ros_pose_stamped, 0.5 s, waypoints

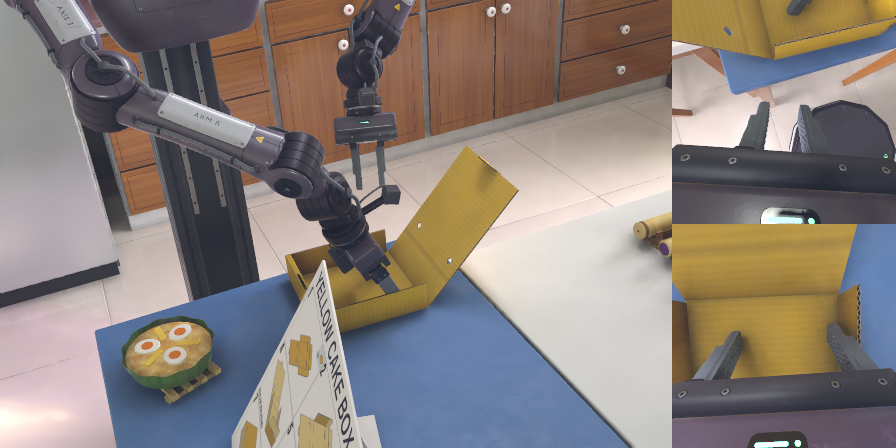R 465 177 783, 1 42 -91, 100 -2 0, 89. L 262 248 854, 48 -18 -86, -38 -93 -2, 30. Base. Camera 1404 -218 1534, -81 28 -53, 38 92 -9
right_pose: {position: {x: 0.4646, y: 0.1769, z: 0.7829}, orientation: {x: -0.698, y: -0.683, z: -0.154, w: 0.150}}
right_gripper: {position: 0.0894}
left_pose: {position: {x: 0.2622, y: 0.2479, z: 0.8539}, orientation: {x: 0.946, y: -0.187, z: 0.260, w: 0.042}}
left_gripper: {position: 0.0300}
base: {forward: 0.0000, left: 0.0000, turn_left: 0.000}

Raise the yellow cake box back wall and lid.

right_pose: {position: {x: 0.5026, y: 0.1755, z: 0.7831}, orientation: {x: -0.699, y: -0.683, z: -0.155, w: 0.149}}
left_pose: {position: {x: 0.2627, y: 0.2321, z: 0.8735}, orientation: {x: 0.941, y: -0.259, z: 0.210, w: 0.058}}
left_gripper: {position: 0.0380}
base: {forward: 0.0000, left: -0.0002, turn_left: 0.000}
